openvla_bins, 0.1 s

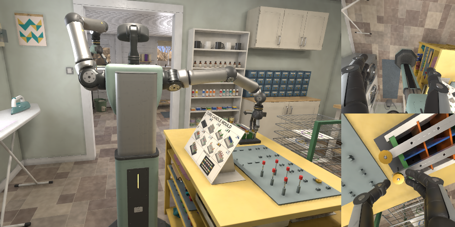R 615 114 1479, -3 96 28, 17 -27 95, 33, tips 0 -26 145, 23 25 146, 0 24 147, -23 96 135. L -544 -357 1512, -3 96 26, 97 -4 24, 126, tips 0 76 145, 23 -74 147, 0 -74 147, -23 -74 147. Base. Camera 1432, 3 -96 -26

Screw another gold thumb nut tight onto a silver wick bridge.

127 128 129 130 87 117 68 128 128 128 128 127 129 128 128 128 128 128 128 128 128 128 128 128 128 255 128 128 128 128 128 128 128 128 128 128 128 128 128 128 128
